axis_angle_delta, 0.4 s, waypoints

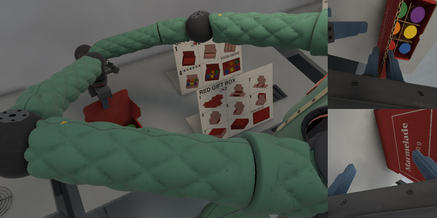R 872 110 166, -54 19 -82, -77 26 57, 110. L 791 169 246, -7 3 -100, -95 32 7, 14. Base. Camera 227 562 1076, 34 -50 -80, -80 -60 4

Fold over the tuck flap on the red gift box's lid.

right position: 0.0 0.0 -0.1
left position: -0.1 0.1 0.0; rotation: -0.60 0.80 0.01 0.3; gripper: 0.0
base: 0.0 0.0 0.0
